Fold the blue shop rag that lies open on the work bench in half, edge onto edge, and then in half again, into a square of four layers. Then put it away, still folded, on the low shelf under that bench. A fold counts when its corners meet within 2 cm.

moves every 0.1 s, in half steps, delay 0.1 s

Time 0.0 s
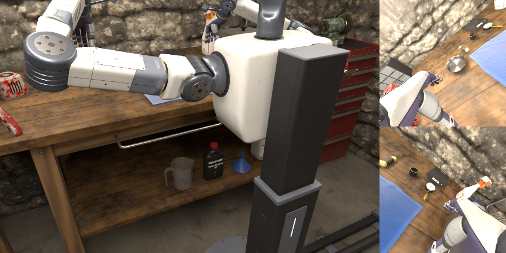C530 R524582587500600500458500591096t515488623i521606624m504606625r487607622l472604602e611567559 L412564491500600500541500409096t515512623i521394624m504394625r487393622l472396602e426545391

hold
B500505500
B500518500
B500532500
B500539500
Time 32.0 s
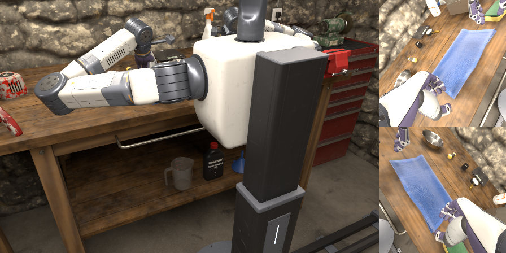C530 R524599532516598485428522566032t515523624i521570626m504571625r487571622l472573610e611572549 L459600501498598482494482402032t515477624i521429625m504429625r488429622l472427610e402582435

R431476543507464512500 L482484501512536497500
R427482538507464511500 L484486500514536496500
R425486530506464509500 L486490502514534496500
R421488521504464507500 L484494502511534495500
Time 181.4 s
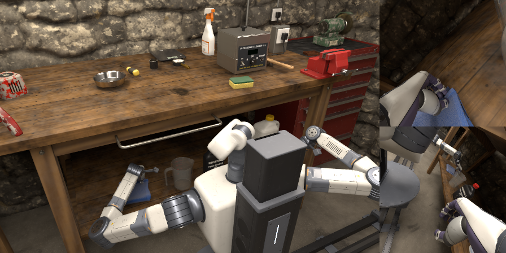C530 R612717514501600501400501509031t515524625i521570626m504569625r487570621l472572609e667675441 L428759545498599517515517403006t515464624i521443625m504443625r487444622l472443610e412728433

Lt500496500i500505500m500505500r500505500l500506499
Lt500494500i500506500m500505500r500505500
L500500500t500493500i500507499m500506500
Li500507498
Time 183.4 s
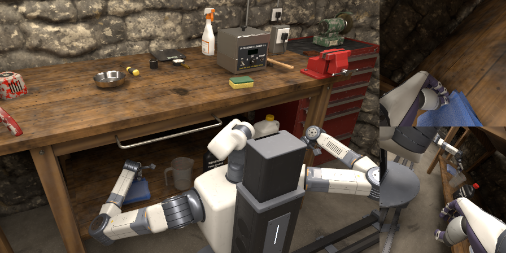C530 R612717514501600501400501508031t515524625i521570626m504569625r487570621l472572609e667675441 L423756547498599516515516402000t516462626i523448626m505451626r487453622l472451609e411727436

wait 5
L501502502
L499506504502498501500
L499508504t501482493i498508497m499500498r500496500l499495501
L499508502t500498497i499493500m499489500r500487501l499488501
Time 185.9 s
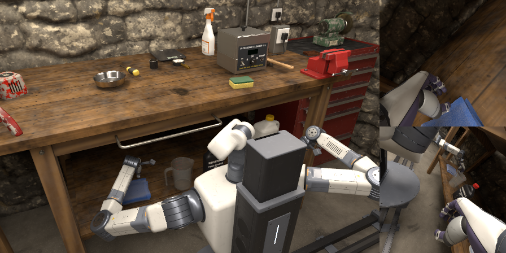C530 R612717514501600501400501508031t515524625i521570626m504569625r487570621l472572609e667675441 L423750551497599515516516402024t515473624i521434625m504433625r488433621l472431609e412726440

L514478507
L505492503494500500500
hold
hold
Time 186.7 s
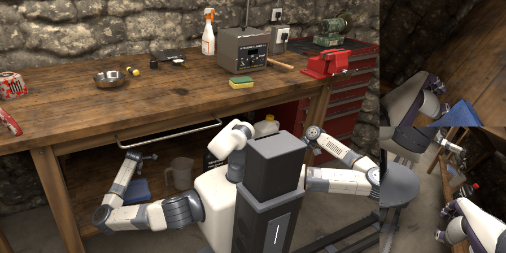C530 R612717514501600501400501508031t515524625i521570626m504569625r487570621l472572609e667675441 L424746551493599511514512402024t515473624i521434625m504433625r488433621l472431609e412723445

L494496493516504523500
L494496493517504524500
L496496493519504526500
L496498493519504526500
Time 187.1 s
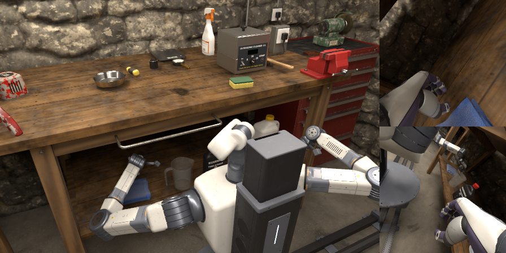C530 R612717514501600501400501509031t515524625i521570626m504569625r487570621l472572609e667675441 L423745551477595523508525404024t515473624i521434625m504433625r488433621l472431609e411724440

L498500492520504528500e498508469
L498500494520506530500
L500502494520506530500
L501504496520504528500
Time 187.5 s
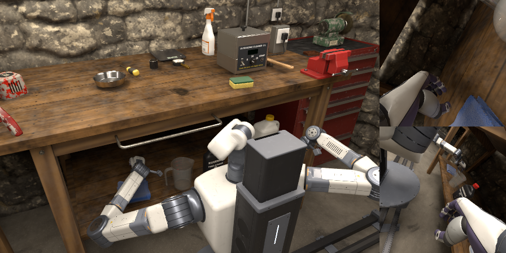C530 R612717514501600501400501509031t515524625i521570626m504569625r487570621l472572609e667675441 L422744550460584537497540408024t515473624i521434625m504433625r488433621l472431609e411726433

L501506498520504528500
L503506497520506528500
L505506497520506528500
L506508498519504526500
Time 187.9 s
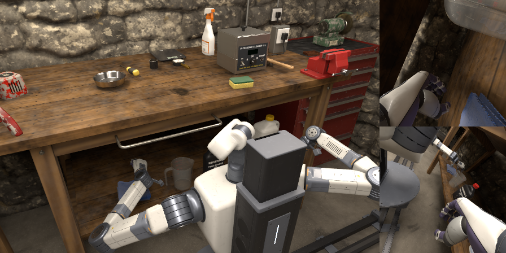C530 R612717514501600501400501509031t515524625i521570626m504569625r487570621l472572609e667675441 L422745549446568550485551415024t515473624i521434625m504433625r488433621l472431609e413731428

L504510501516504523500
L504510501514504521500
L504506499513502519500
L504506499512502515500
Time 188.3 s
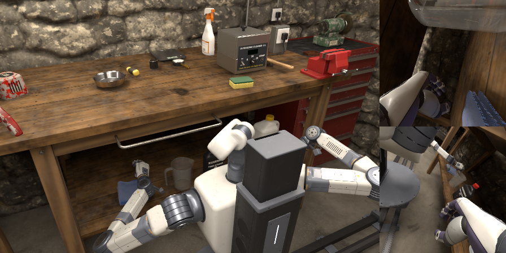C530 R612717514501600501400501509031t515524625i521570626m504569625r487570621l472572609e667675441 L422746550438552559474557422024t515473624i521434625m504433625r488433621l472431609e417738424

hold
L498502501503500503500
L500500500e494494502
Le494494502
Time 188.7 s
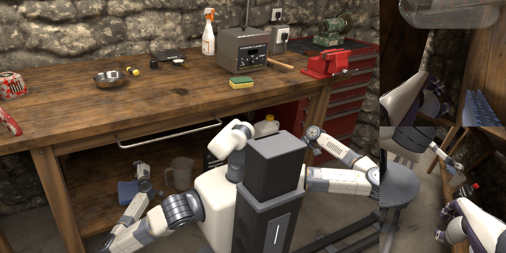C530 R612717514501600501400501509031t515524625i521570626m504569625r487570621l472572609e667675441 L422746550436545561470559425024t515473624i521434625m504433625r488433621l472431609e419741423

hold
L501500498
L510494489501500502500
L520488476503500505500
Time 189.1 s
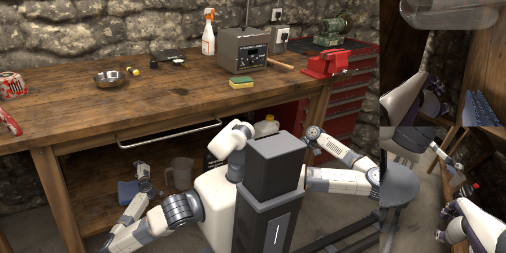C530 R612717514501600501400501509031t515524625i521570626m504569625r487570621l472572609e667675441 L423746549436545562470559425024t515473624i521434625m504433625r488433621l472431609e419740423

L531482461508500508500
L537478453510500508500
L539478450510500508500
L540478450511500510500
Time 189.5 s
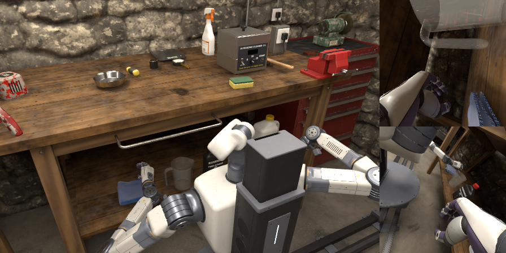C530 R612717514501600501400501508031t515524625i521570626m504569625r487570621l472572609e667675441 L429741541434538564467562429024t515473624i521434625m504433625r488433621l472431609e420742417

L540480450511500510500e509506464
L540480450513498509500e510506466
L540486450513498509500
L537496451511500510500
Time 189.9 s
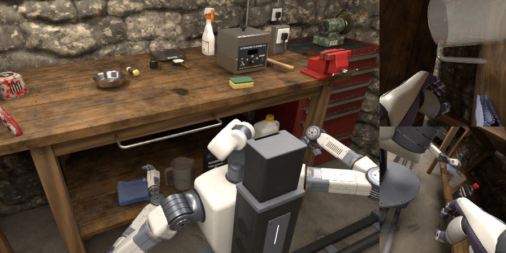C530 R612717514501600501400501509031t515524625i521570626m504569625r487570621l472572609e667675441 L438737530431528566463565434024t515473624i521434625m504433625r488433621l472431609e422743410

L528512464510500508500
L517526477508500506500
L510530489505500505500
L503526497503500503500
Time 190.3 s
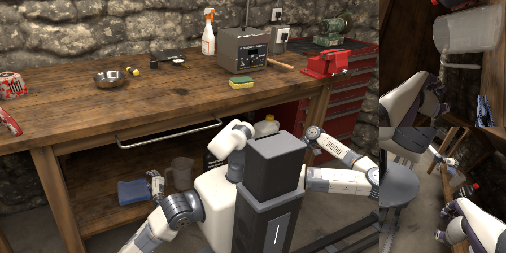C530 R612717514501600501400501509031t515524625i521570626m504569625r487570621l472572609e667675441 L443739524430520568460567438024t515473624i521434625m504433625r488433621l472431609e425745403

L500516500
hold
L500500500
hold
L500498500t500505500i500495500m500495500r500495500l500495500
L493490498496504499500
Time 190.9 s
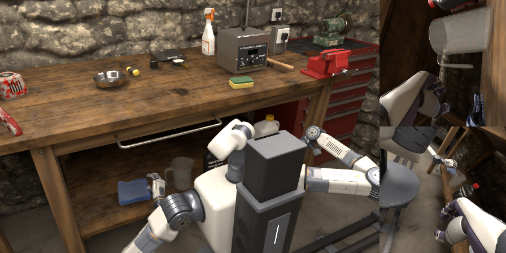C530 R612717514501600501400501509031t515524625i521570626m504569625r487570621l472572609e667675441 L443742523429519568459568439024t515473624i521434625m504433625r488433621l472431609e427746402

L488482495489508497500
L484472494484510496500m500499500
L481468493484512496500
L475466492482514494500
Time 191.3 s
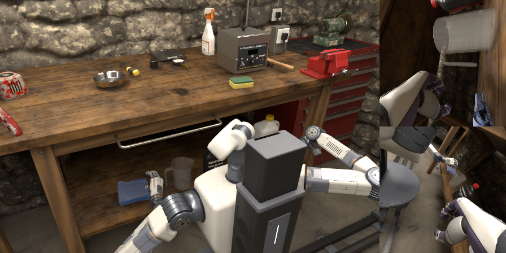C530 R612717514501600501400501509031t515524625i521570626m504569625r487570621l472572609e667675441 L441739523433525570457564436034t515477624i521429625m504428625r488428621l472426609e422740401

L473468493480516493500
L468474496480516493500
L465480499478516494500
L462486504476518494500
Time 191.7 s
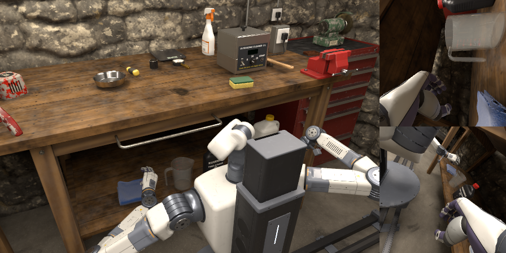C530 R612717514501600501400501508031t515524625i521570626m504569625r487570621l472572609e667675441 L436733522442537573453557433034t515477624i521429625m504428625r488428621l472426609e411723398

L460492506475520492500
L458498507473520491500
L458500507473520493500
L465500507478516494500
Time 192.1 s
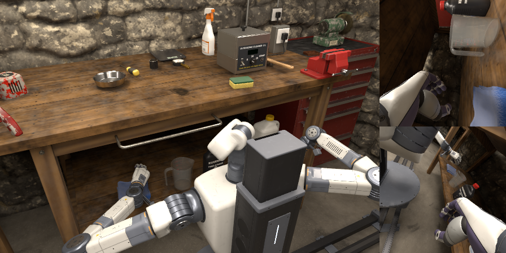C530 R612717514501600501400501508031t515524625i521570626m504569625r487570621l472572609e667675441 L428732523454553571446547430034t515477624i521429625m504428625r488428621l472426609e405705396

L473502507481514493500
L477502506483512492500
L477502506484512494500
L481500505486510495500
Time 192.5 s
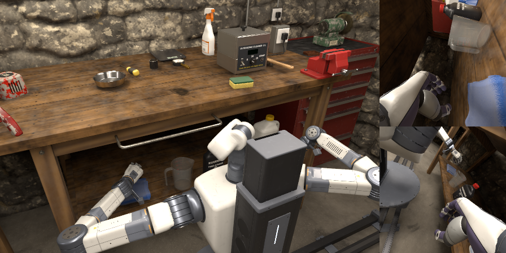C530 R612717514501600501400501508031t515524625i521570626m504569625r487570621l472572609e667675441 L422733524465565567440539430034t515477624i521429625m504428625r488428621l472426609e403696397

L481500507489508497500
L481502505487508497500
L479502508486510495500
L475504509482514494500
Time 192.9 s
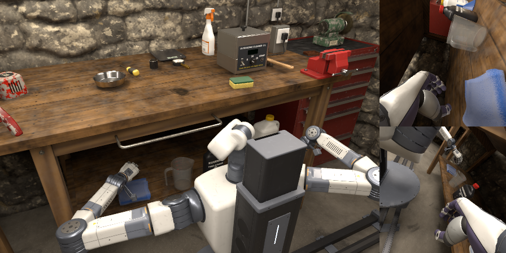C530 R612717514501600501400501508031t515524625i521570626m504569625r487570621l472572609e667675441 L418733525470572563436534431034t515477624i521429625m504428625r488428621l472426609e402692399

L472506512478518494500
L468506513475520492500
L466508513475522490500
L465510516473522491500e493506558
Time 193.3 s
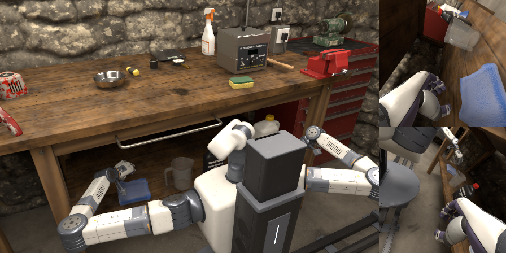C530 R612717514501600501400501508031t515524625i521570626m504569625r487570621l472572609e667675441 L413735527481582554430527434034t515477624i521429625m504428625r488428621l472426609e401693405

L465512516473522491500
L465514516473520493500
L467520515474518495500
L469522516476518494500
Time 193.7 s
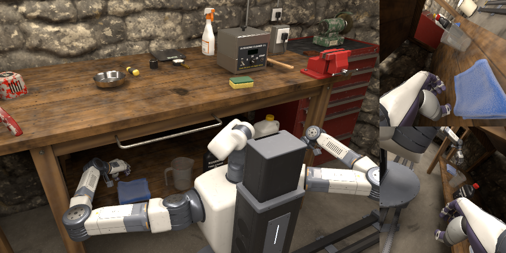C530 R612717514501600501400501508031t515524625i521570626m504569625r487570621l472572609e667675441 L406738529494592539421520441034t515477624i521429625m504428625r488428621l472426609e400695419

L471524516476518494500
L474528517476516494500
L476530517478516495500
L481528513480514495500
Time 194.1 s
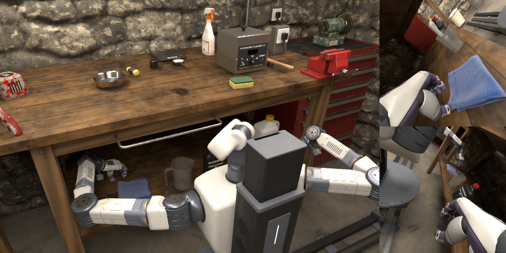C530 R612717514501600501400501508031t515524625i521570626m504569625r487570621l472572609e667675441 L400743532503597523415514449034t515477624i521429625m504428625r488428621l472426609e401697435

L483524513482514494500
L487518512484512496500
L490514509485510498500
L495508503489506499500
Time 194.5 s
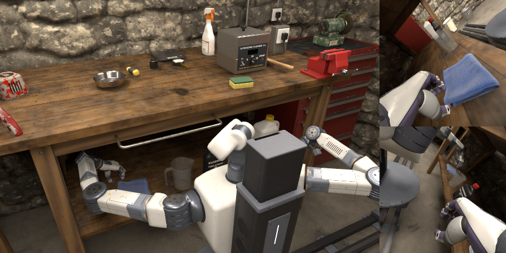C530 R612717514501600501400501508031t515524625i521570626m504569625r487570621l472572609e667675441 L397748534509599509411512457034t515477624i521429625m504428625r488428621l472426609e406698452

hold
hold
L511498503501502502500t500504500i500497500m500497500r500496500l500497500
L527498507499502504500i500496500m500496500l500496500
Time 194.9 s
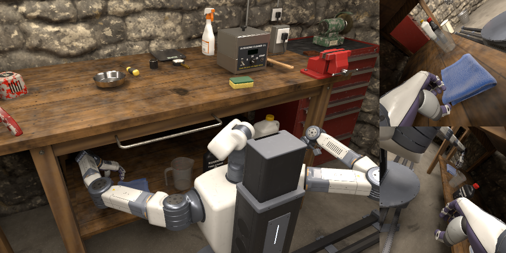C530 R612717514501600501400501508031t515524625i521570626m504569625r487570621l472572609e667675441 L396749535509599504410510458034t515477624i521429625m504428625r488428621l472426609e409698457

L542496510498504507500t500504500
L549496512496504507500e495490489
L553496513496506507500
L555498512496506509500
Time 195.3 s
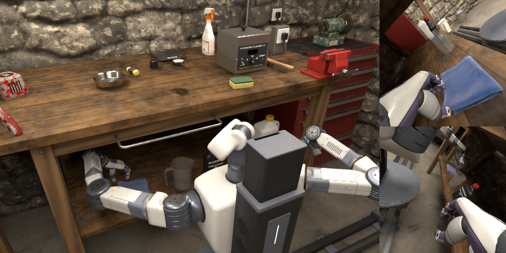C530 R612717514501600501400501508031t515524625i521570626m504569625r487570621l472572609e667675441 L404748536505600503408506461042t515482624i521425625m504425625r488424621l472422609e407697455

L553500513498506509500
L553502513498506507500
L553504513498506507500
L553506513496504509500
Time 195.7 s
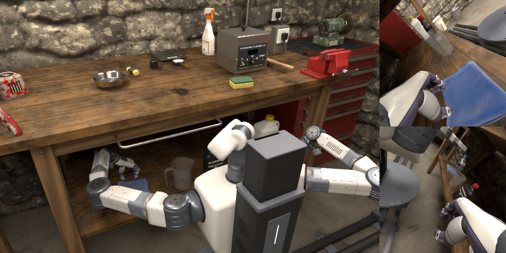C530 R612717514501600501400501509031t515524625i521570626m504569625r487570621l472572609e667675441 L415748539499600500406499465042t515482624i521425625m504424625r488424621l472422609e407696455

L554506515496504509500e507492517
L553510513498506507500e507494519
L544522511498506507500e509502516
L535534507e507510512
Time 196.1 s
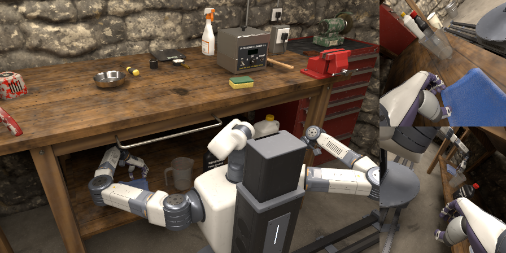C530 R612717514501600501400501508031t515524625i521570626m504569625r487570621l472572609e667675441 L425750542493600498405493468042t515482624i521425625m504424625r488424621l472422609e409695458

L520538505499502502500
L504536501
L496530499
L496522499
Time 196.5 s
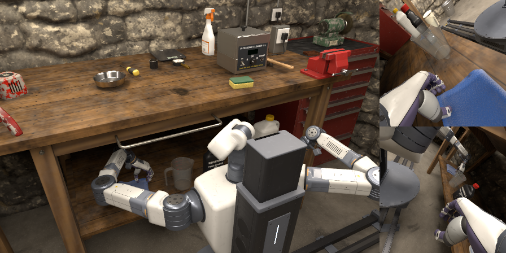C530 R612717514501600501400501508031t515524625i521570626m504569625r487570621l472572609e667675441 L430757543490599497405490470042t515482624i521425625m504424625r488424621l472422609e410698460

hold
L500502500
L500500500
hold
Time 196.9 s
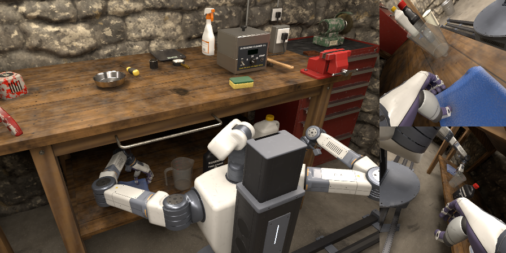C530 R612717514501600501400501509031t515524625i521570626m504569625r487570621l472572609e667675441 L430760543490599497405490470042t515482624i521425625m504424625r488424621l472422609e410699460

Lt500499500r500504500l500504500
L498502499t501491499i500504500m500503499r500506500l500506500
L495502497t501484497i500508499m500505499
L493502498499500502500t502479495i500510498m500506498
L493502498t501483496i499509498m500506499r500503500l500503500
